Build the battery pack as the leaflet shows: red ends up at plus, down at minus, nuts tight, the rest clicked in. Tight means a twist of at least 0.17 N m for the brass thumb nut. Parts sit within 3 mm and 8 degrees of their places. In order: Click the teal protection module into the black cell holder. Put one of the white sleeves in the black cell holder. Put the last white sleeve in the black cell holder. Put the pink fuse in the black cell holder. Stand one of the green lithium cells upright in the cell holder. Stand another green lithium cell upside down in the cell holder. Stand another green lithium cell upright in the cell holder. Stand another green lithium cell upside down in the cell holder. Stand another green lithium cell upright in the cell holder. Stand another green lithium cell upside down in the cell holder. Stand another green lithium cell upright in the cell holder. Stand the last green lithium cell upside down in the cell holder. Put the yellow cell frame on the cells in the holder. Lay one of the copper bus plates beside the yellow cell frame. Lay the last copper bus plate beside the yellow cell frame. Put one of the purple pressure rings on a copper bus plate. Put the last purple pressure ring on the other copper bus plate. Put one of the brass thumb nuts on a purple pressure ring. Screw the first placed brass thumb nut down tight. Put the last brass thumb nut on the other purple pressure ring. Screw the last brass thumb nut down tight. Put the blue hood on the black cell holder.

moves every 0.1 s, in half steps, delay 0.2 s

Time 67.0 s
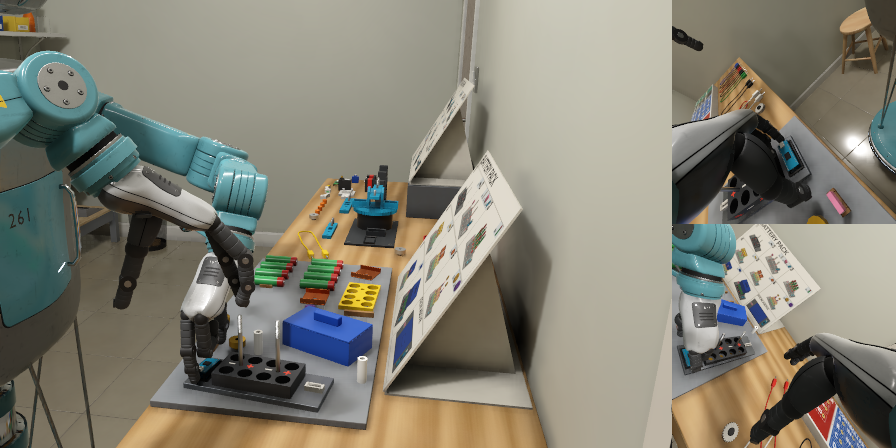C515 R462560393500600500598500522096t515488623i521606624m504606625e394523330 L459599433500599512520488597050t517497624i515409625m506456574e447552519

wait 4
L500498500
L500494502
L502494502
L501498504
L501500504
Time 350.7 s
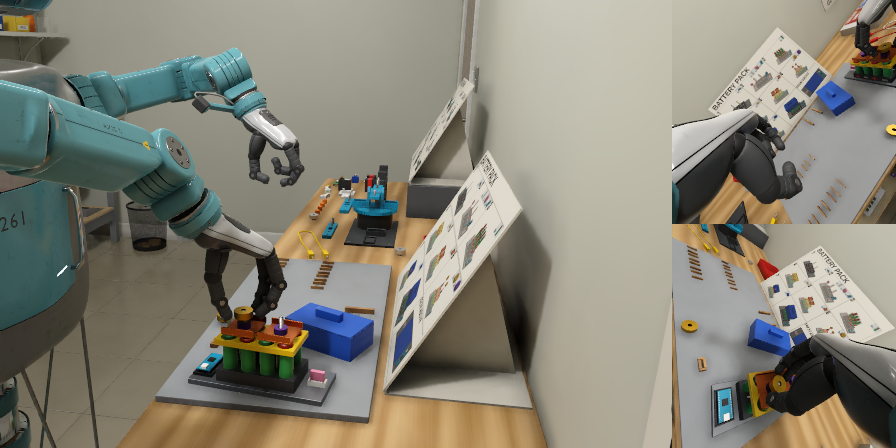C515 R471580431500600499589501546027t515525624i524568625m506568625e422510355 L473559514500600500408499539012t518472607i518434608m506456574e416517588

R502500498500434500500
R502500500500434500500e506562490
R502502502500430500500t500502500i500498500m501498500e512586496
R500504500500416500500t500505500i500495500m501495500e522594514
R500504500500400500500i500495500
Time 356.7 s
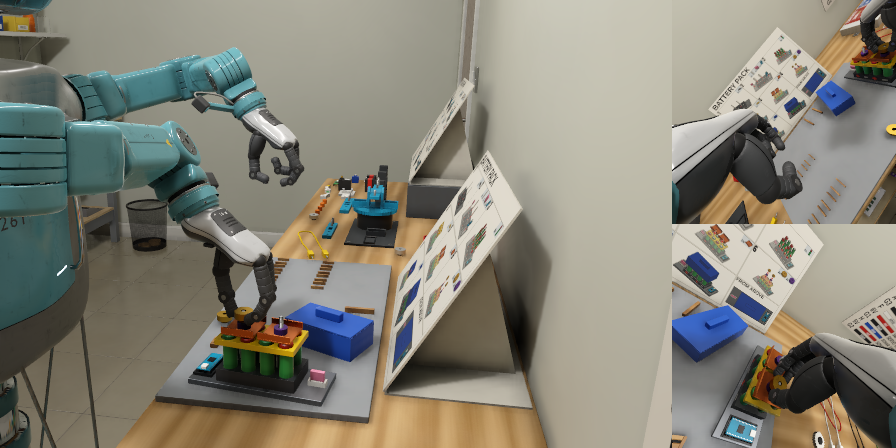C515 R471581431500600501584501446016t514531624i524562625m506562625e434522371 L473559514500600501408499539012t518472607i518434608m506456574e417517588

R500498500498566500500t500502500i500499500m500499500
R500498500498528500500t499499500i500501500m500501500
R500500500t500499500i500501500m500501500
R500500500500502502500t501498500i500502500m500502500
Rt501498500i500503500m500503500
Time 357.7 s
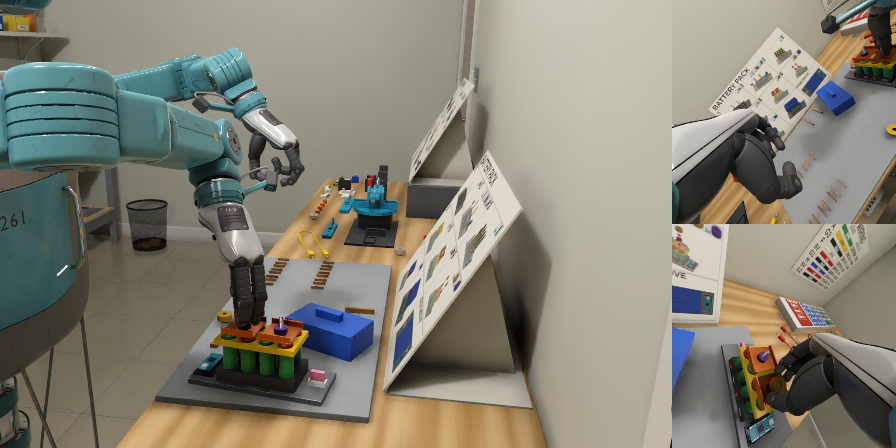C515 R472581430500600500539500408026t514526624i524567625m506567625e439516388 L473559514500600500408499539012t518472607i518434608m506456574e416517588

R500496500500394500500
R498496500500386500500m500501500e465476412
R500498500500386500500
R500498500500386500500e451494405
R500498498502386500500
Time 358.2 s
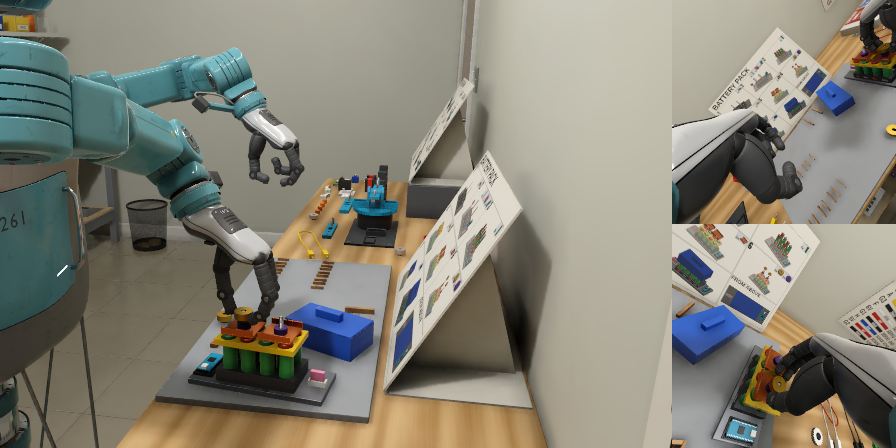C515 R472581431500600500592500461027t515526624i524568625m507568625e434511375 L473559514500600500408499539012t518472607i518434608m506456574e416517588

R498498498502388502500e449498425
R500500500502400500500e461488451
R502500500502418500500
R502500500502430500500
R502500498502432500500
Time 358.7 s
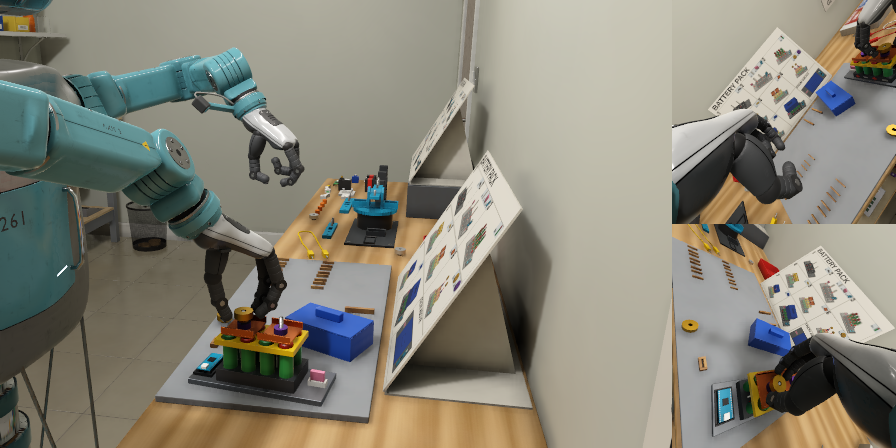C515 R471581431500600499585501553028t515526624i524568625m507569625e422510355 L473559514500600500408499539012t518472607i518434608m506456574e416517588

R504500500500432500500
R504500500500432500500e508564492
R502500500500430500500t500502500i500498500m500499500e512588496
R500504498500416500500t500505500i500495500m500495500e522594514
R498502500500402500500t500505500i500495500
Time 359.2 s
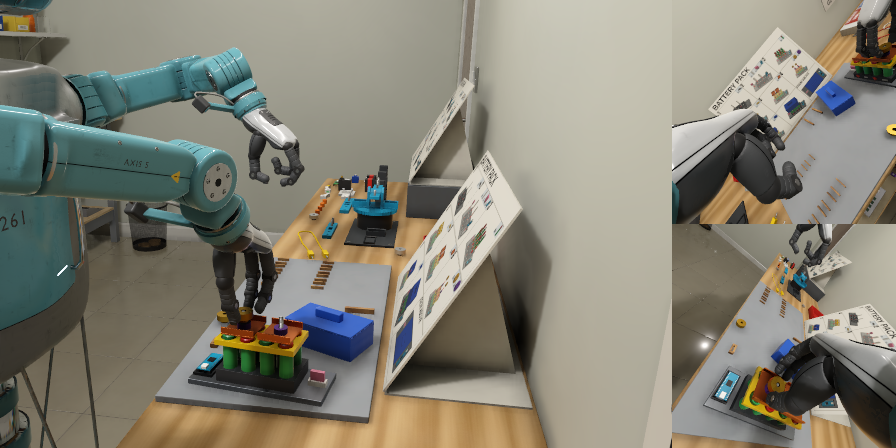C515 R472580431500600499539501592028t515526624i524568625m507569625e421515353 L473559514500600500408499539012t518472607i518434608m506456574e416517588

R498502502502424500500t500505500i500495500m500495500
Rt500499500i500494500m500495500
R500500500498526500500i500494500m500495500
R502502500496574500500t499504499i500498500m500499500
R502502498498592498500t500510498i499498499m500499499
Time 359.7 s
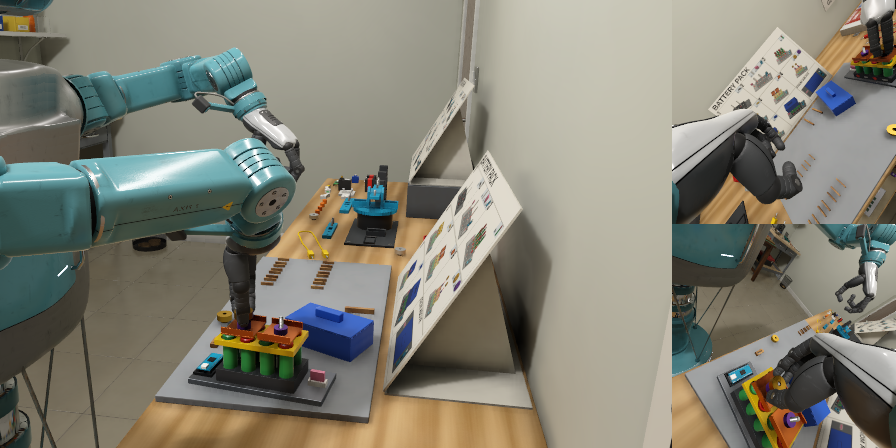C515 R471581431500600501487499599019t516527625i524562626m507562626e427530358 L473559514500600500408499539012t518472607i518434608m506456574e417517588

R500502498500588498500t501515496i499496498m499496497e472456470
R500500498502582498500t502516496i498494498m499493497
R500500500502580500500t502514496
R500500500500582500500i498493497e500492500
R502500500500586500500
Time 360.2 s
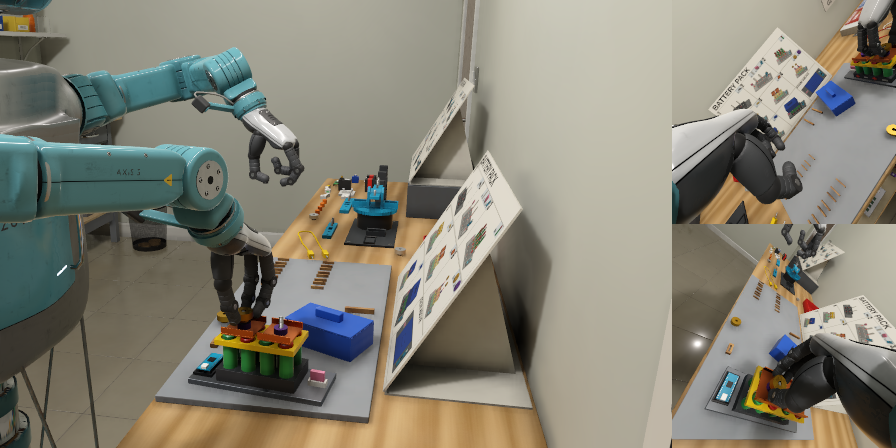C515 R471581430500600499559500581016t515531624i524561626m506563625e420521351 L473559514500600500408499539012t518472607i518434608m506456574e416517588

R502500500500598500500m500492497
R502500500500608498500e543502555
R502500500500614498500
R502500500500614498500e553502583
R502500500500614500500
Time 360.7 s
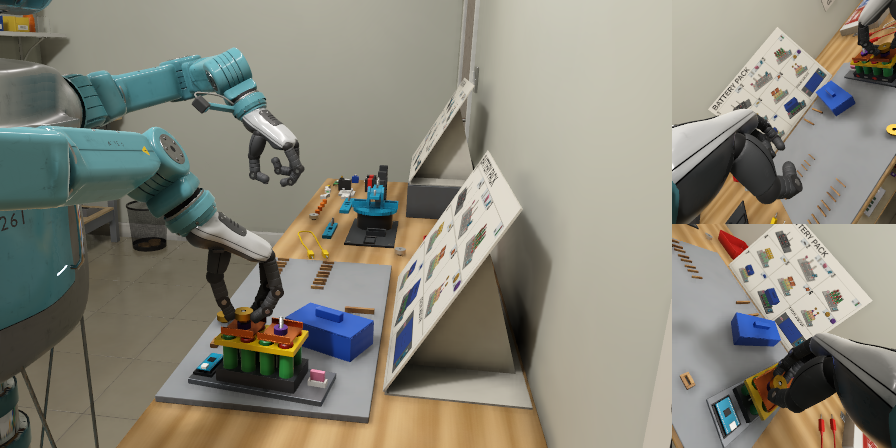C515 R471581431500600500600500509016t515530624i524561625m506562625e425521357 L473559514499600500408499539012t518472607i518434608m506456574e417517588

R500500500500614500500e543482599
R500500500500616500500e535460606
R500500500498608500500t502511497i499495499m500495498e523450598
R500498500498572500500t501504499i500498499m500498499
R500498500500526500500t500499500i500501500m500501500
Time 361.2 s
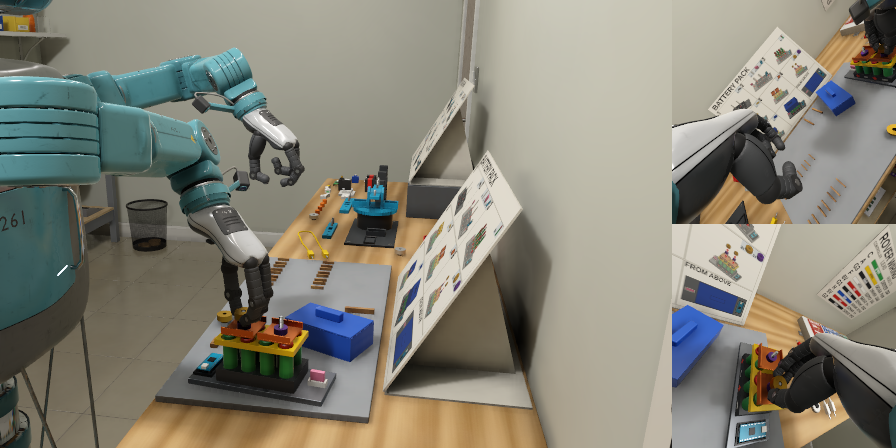C515 R472581431500600500559500419016t515530624i523561625m506562625e437518380 L473559514499600501408499539012t518472607i518434608m506456574e417517588

R500498500500464500500t500499500i500501500m500501500e492480480
R500498500500414500500t500498500i500502500m500502500
R500498500500390502500t500498500i500502500m500502500
R500498498500384502500t500497500i500504500m500504500e463484407
R498498498500384500500
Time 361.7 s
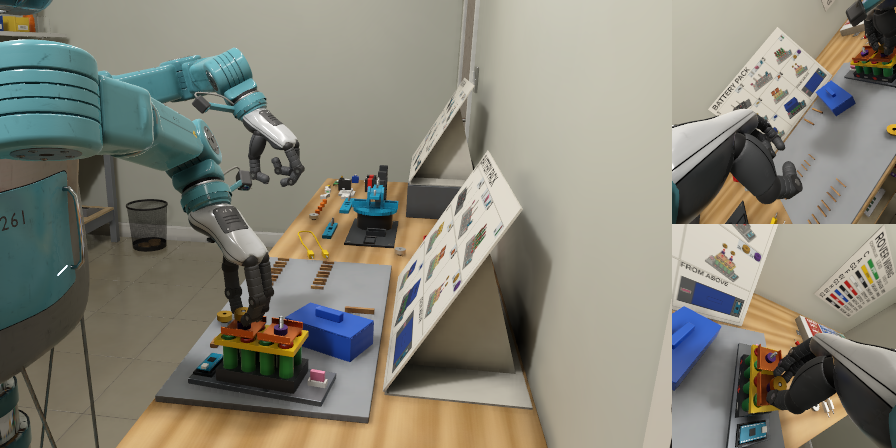C515 R472581431500600500572500431021t515527625i524563625m506565626e437512383 L473559514500600500408499539012t518472607i518434608m506456574e416517588

R498498500502384500500t500499500i500503500e449494407
R498500500502386500500i500502500
R500500500502390500500e453498433
R500500500502404500500e467484460
R502498500502422500500
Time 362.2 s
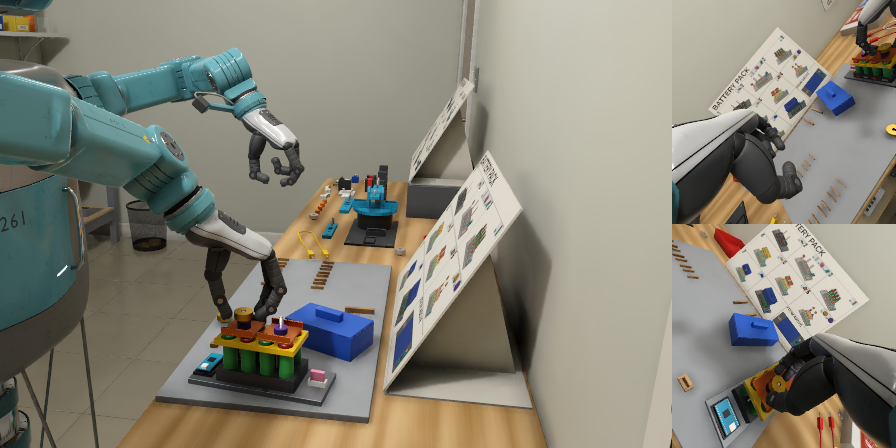C515 R471581431500600499597500526027t515525625i524568625m506568626e426509360 L473559514500600500408499539012t518472607i518434608m506456574e416517588

R502500500502432500500
R502500500502434500500
R502500500500434500500e504544490
R502500500500434500500e508574488
R500502500500432500500t500503500i500498500m500497500e512586496
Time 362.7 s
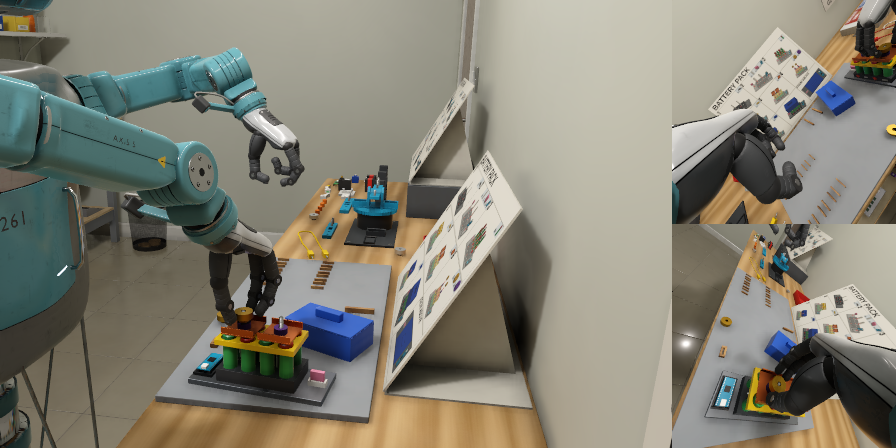C515 R472581431500600500558500581027t515525625i524568625m506568626e421508354 L473559514500600500408499539012t518472607i518434608m506456574e416517588

R500504498500416500500t500506500i500496500m500494500e524592516
R500502500500402500500i500496500
R498502502502428500500t500501500i500495500m500494500
R500500502502472500500t500499500i500495500m500499500
R500500500498530500500t500506499i500499500m500499499
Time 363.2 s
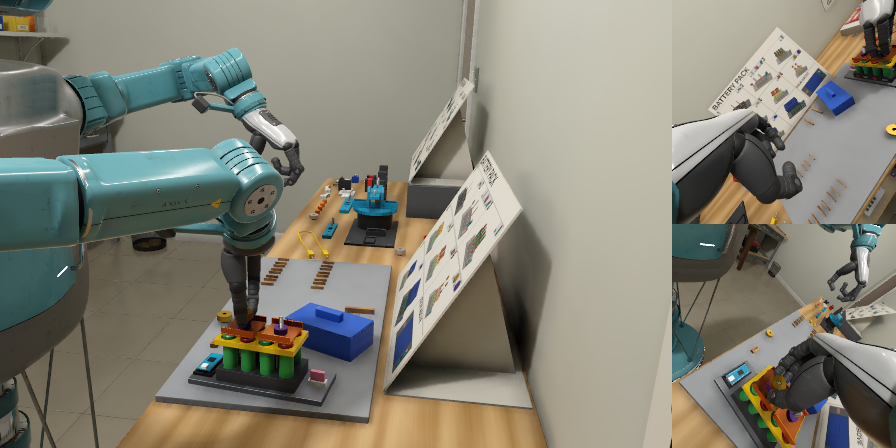C515 R472581430500600500491500600019t515529625i524565625m506563626e426528356 L473559514500600500408499539012t518472607i518434608m506456574e417517588

R500502498496576500500t500512497i499498499m500497498
R500502498498592498500t501515496i499497498m500495498e465456458
R498500500500588498500i499495498
R498500502502580500500
R498500502502578500500m499494498e492480494
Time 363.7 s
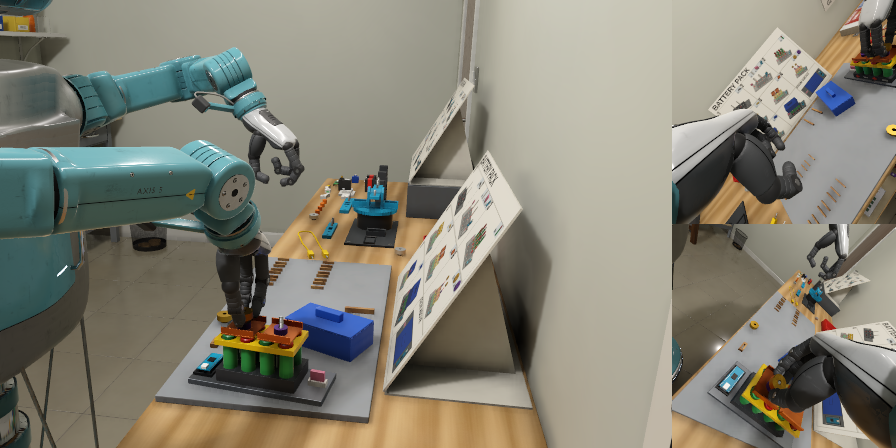C515 R472581430500600499534501594016t514531624i524564625m507562625e422525353 L473559514500600500408499539012t518472607i518434608m506456574e416517588

R498500502502580500500
R500500502500584500500t503512497
R500500502500596500500
R500500502500608500500
R502500502500614498500e553502573
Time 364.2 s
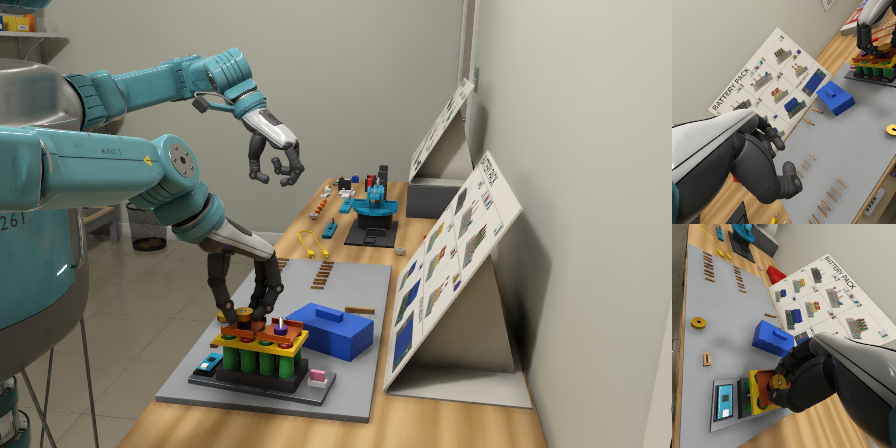C515 R471581430499600500584501554016t514531624i524563625m506561625e421519352 L473559514500600500408499539012t518472607i518434608m506456574e416517588

R502500502498616498500
R502500502498616500500e553506597
R502500502498614500500t504513496e545496601
R502500502498614500500e535474600
R502500502498608500500t503510497i499497499m500497498e525464596
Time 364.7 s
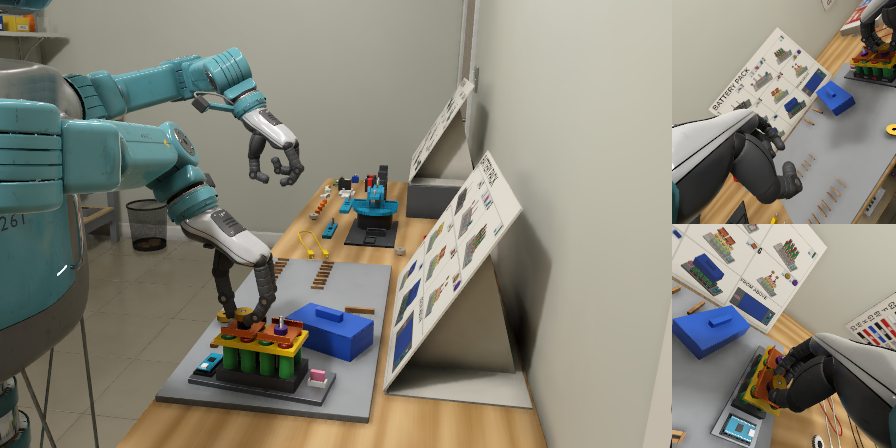C515 R471581430500600501586501450016t514530624i524563625m506561625e433521370 L473559514500600501408499539012t518472607i518434608m506456574e417517588

R502498502498574500500t501503500i500499500m500499500e513472566
R502498500498534500500t500499500i500501500m500501500
Rt500499500i500501500m500501500
R500500500500504502500t501498500i500502500m500502500
Rt501498500i500503500m500502500
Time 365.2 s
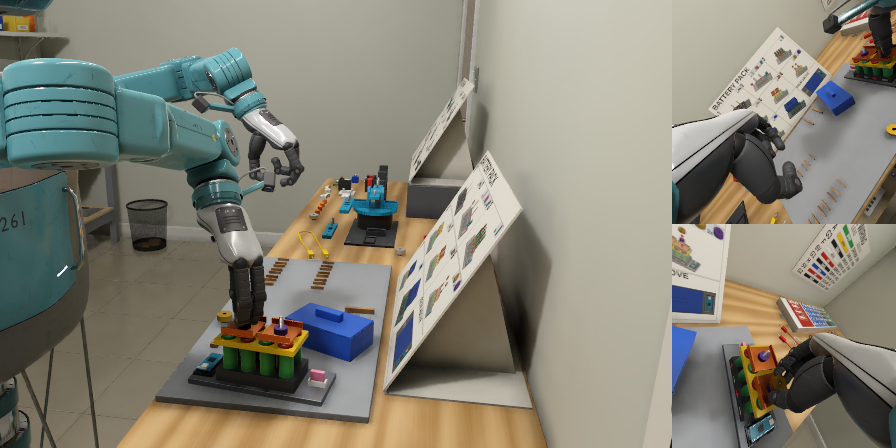C515 R472581430501600500539500408019t513529625i524564625m506562625e439515388 L473559514500600500408499539012t518472607i518434608m506456574e417517588

Rt501496500i500504500m500504500
R500500500t501497500i500501500m500503500
Ri500501500m500503500
R500500500500474500500t501500500
R500498500500430500500i500501500
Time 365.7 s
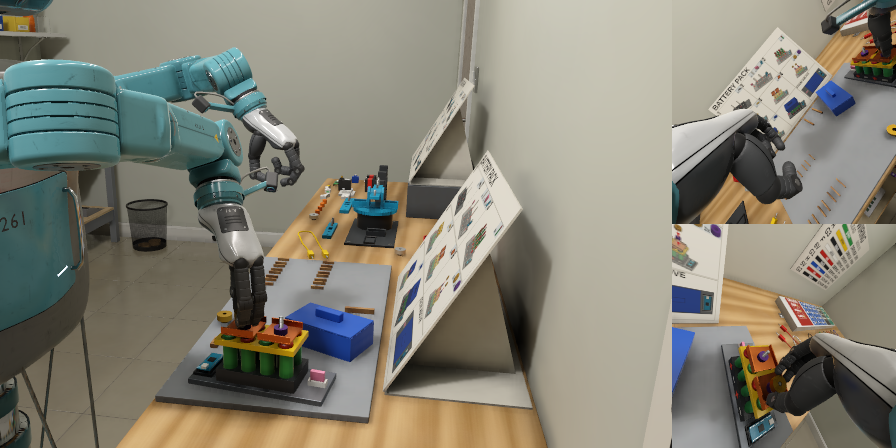C515 R472581430500600500538500408027t514525625i523567625m506566625e439515388 L473559514500600500408499539012t518472607i518434608m506456574e417517588

R500496498500398500500m501501500e475472428
R500496500500388500500
R498498500500386500500e459484407
R498500500500384500500
R500498500500386500500e447496407
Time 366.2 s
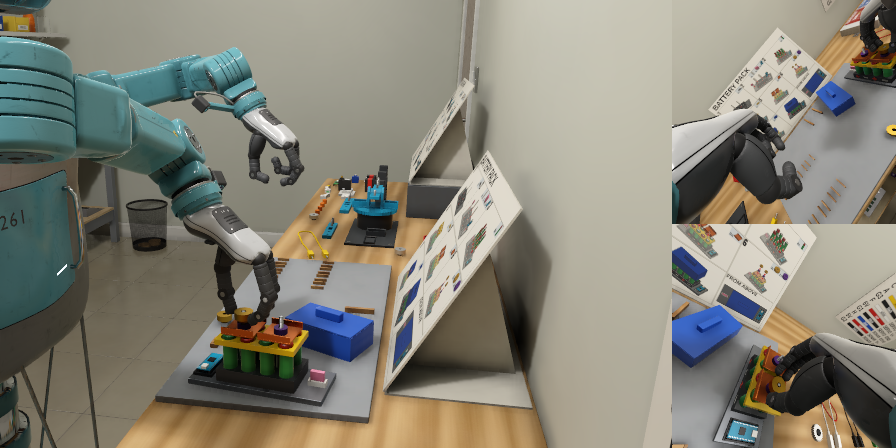C515 R472581431500600500590500457028t515525625i524568625m507568625e434511376 L473559514500600500408500539012t518472607i518434608m506456574e416517588

R500498498502388500500
R500500500502398502500e459488447
R502500498502414500500
R502498500502428500500
R502500498502432500500
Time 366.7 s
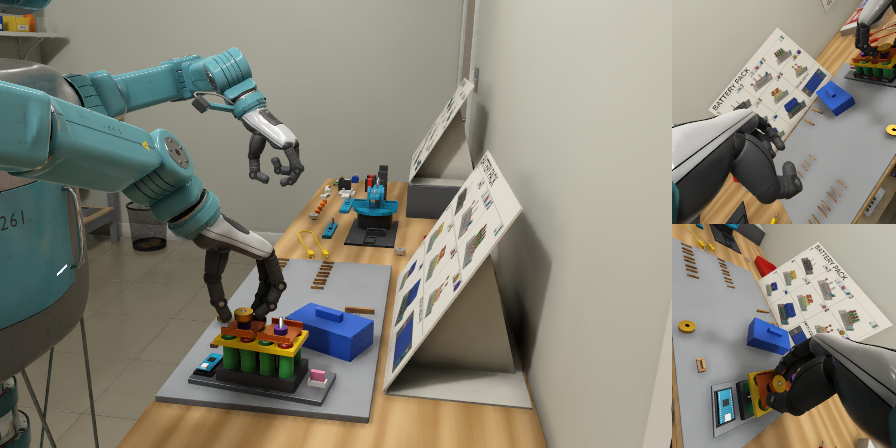C515 R471581431500600499586501551028t515525625i523568625m507568625e423510356 L473559514500600500408500539012t518472607i518434608m506456574e416517588

R504500500500434500500
R504502500500434500500e506558490
R502500500500434500500e510582492
R498502498500424500500t500506500i500496500m500495500e518592508
R498502500500404500500
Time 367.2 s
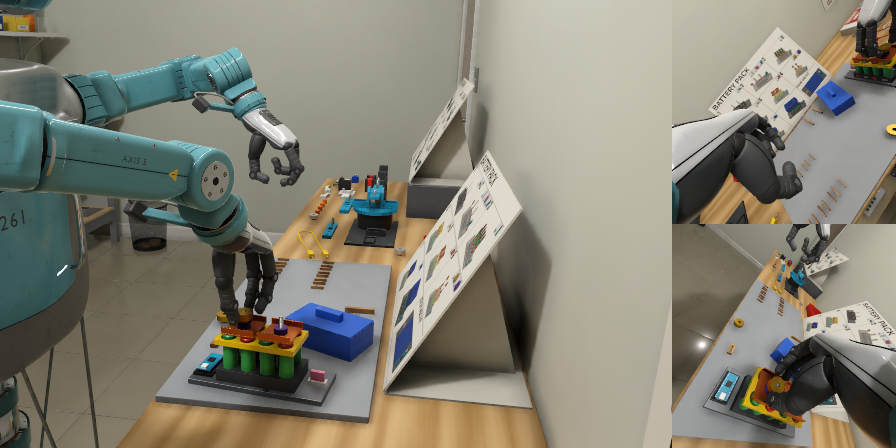C515 R472581431500600499542501591028t515525625i523568625m507568625e421514353 L473559514500600500408499539012t518472607i518434608m506456574e416517588

R498502502502414500500t500506500i500496500m500495500
R500500502502452500500t500505500i500496500m500499500
R502502500498508500500t500500499i500496501
R502502500498560500500i500496500m500501500
R500502500498588498500t500505498i500500499m500498499
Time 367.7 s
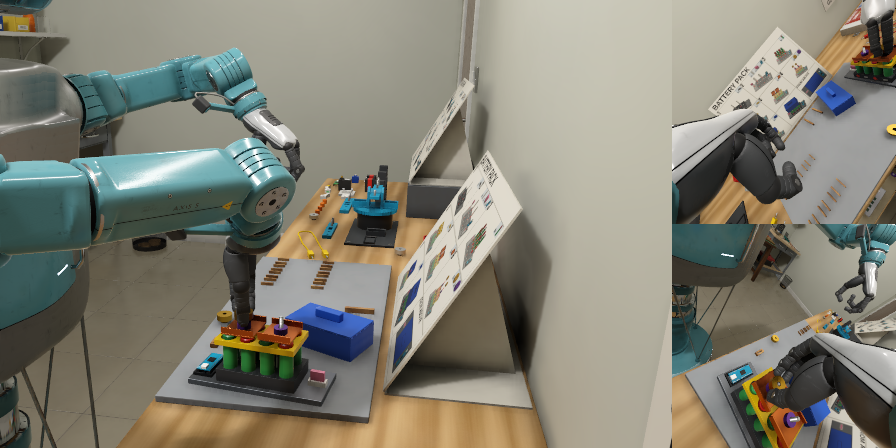C515 R471581431500600501486499599019t516529625i524563625m507564626e427529358 L473559514500600500408499539012t518472607i518434608m506456574e416517588

R500502500500590498500t501512498i499498499m500495499
R500500500500584500500t502516497i499496498m499493498e480454480
R500500500500580500500t502515496i499494498
R500500502500580500500i499493498m499493497e498488498
R500500502502584500500
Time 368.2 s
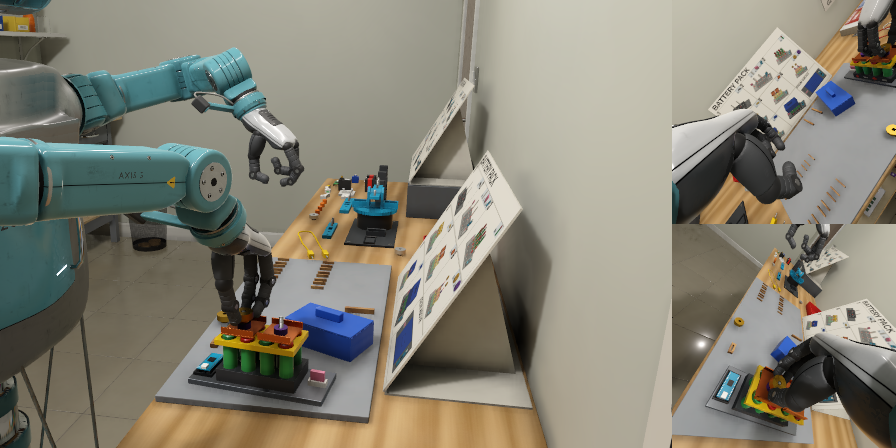C515 R471581430500600499555501584016t515531625i524563625m506563626e421522351 L473559514500600500408499539012t518472607i518434608m506456574e416517588

R502500502502594500500
R502500502500606498500e539500549
R502500500500614498500
R502500500500616498500e555500583
R502500500500616500500
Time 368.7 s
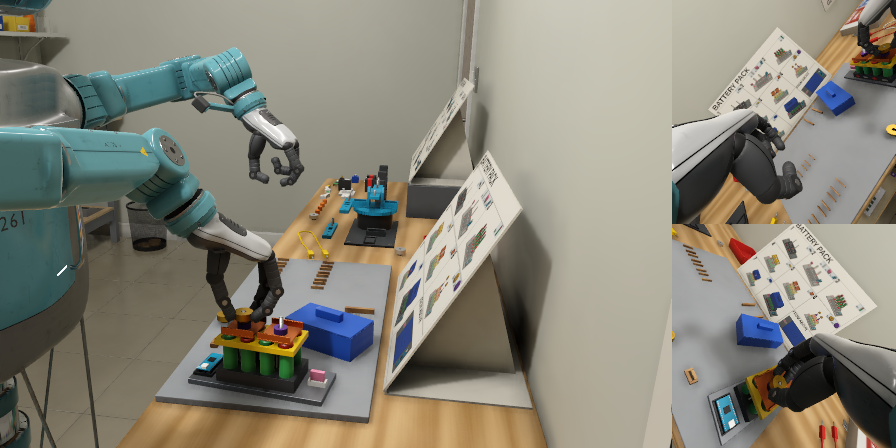C515 R471581431500600500599500515016t515531624i524562625m506563625e424520355 L473559514500600500408499539012t518472607i518434608m506456574e417517588

R502500500498616500500e549504601
R502500500498614502500e539478605
R502500500498614502500t503513497i499495498m500495498e527458600
R500500500498586500500t501506499i499498499m500498499e515462576
R500498500498544500500t501500500i500501500m500501500e505474542
